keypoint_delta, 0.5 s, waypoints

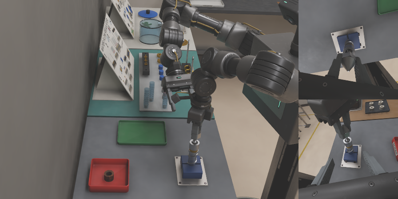R 166 826 1190, 24 58 -77, -95 0 -30, 70. L 204 853 1071, 1 100 0, 41 0 91, 30. Camera 1900, 3 56 83, 100 -5 0

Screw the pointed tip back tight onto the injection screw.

R500501500500498499500498499 L499505503488501475512501529
